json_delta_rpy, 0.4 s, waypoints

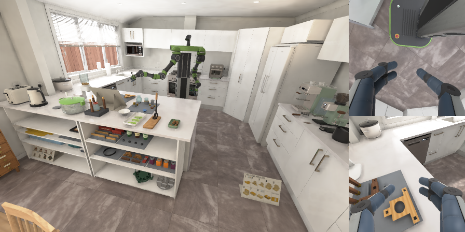R 143 -964 1160, -65 -50 -58, -60 80 0, 49, tips 0 -34 146, 12 33 146, -12 32 146. L 36 218 834, 0 0 -100, -100 0 0, 40, tips 0 29 145, 12 -28 146, -12 -28 146. Base. Camera 2483 -971 1675, -86 27 -44, 29 96 4

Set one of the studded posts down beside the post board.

{"right": {"position": {"x": -0.3, "y": 0.0, "z": 0.0}, "thumb": {"thumb_x": 0.0, "thumb_y": -0.2, "thumb_z": 0.0}, "index": {"index_x": 0.0, "index_y": -0.3, "index_z": 0.0}, "middle": {"middle_x": 0.0, "middle_y": 0.3, "middle_z": 0.0}}, "left": {"position": {"x": -0.1, "y": -0.5, "z": 0.0}, "rotation": {"roll": -0.1, "pitch": 0.1, "yaw": 0.0}, "grip": 0.32, "thumb": {"thumb_x": 0.0, "thumb_y": 0.3, "thumb_z": 0.0}, "index": {"index_x": 0.0, "index_y": 0.6, "index_z": 0.1}, "middle": {"middle_x": 0.0, "middle_y": 0.6, "middle_z": 0.1}}, "base": {"forward": -43.7, "left": -90.9, "turn_left": 4.8}}
